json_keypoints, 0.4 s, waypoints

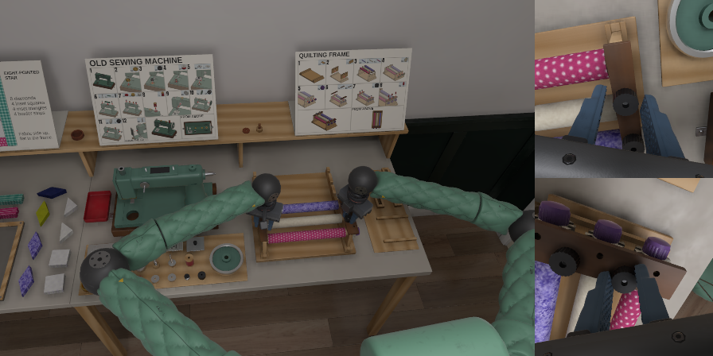R 722 -113 142, 1 1 -100, -85 -53 -1, 24. L 717 186 142, 0 1 -100, 37 93 1, 36. Base. Camera -58 310 1391, 61 -10 -78, -11 -99 4
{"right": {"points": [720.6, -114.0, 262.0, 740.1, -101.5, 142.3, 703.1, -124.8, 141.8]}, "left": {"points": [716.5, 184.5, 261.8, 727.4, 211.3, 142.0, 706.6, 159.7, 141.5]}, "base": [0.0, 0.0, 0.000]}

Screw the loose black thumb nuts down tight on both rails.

{"right": {"points": [720.0, -113.0, 261.5, 747.3, -95.9, 142.0, 696.3, -127.8, 141.0]}, "left": {"points": [716.4, 184.7, 261.8, 727.3, 211.4, 142.0, 706.5, 159.8, 141.6]}}
